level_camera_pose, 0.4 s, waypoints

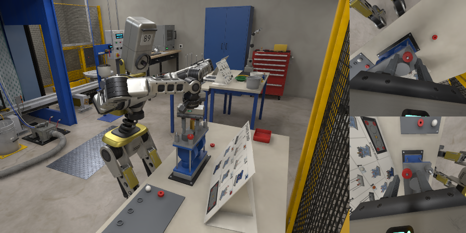R 64 435 866, -1 100 0, -97 -1 25, 45. L 95 436 1073, 0 100 0, 95 0 31, 45. Base. Camera 696, 0 39 92, 100 1 0
R516609467499600500403499525045 L524609518500600500595500531045 B500500500

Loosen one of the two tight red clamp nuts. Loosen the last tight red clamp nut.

R516613466500600500405500531045 L524613518500600500597500525045
